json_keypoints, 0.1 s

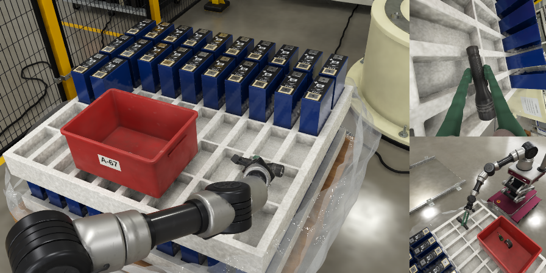R 854 -23 463, 72 36 -60, 64 1 77, 27. Camera -239 -504 1558, 66 41 -63, 48 -87 -6
{"arm": {"points": [768.1, -65.9, 534.7, 839.1, -23.2, 444.8, 869.2, -22.9, 481.0]}}

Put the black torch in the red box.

{"arm": {"points": [768.9, -62.7, 569.4, 848.2, -19.8, 489.6, 861.0, -19.6, 505.0]}}
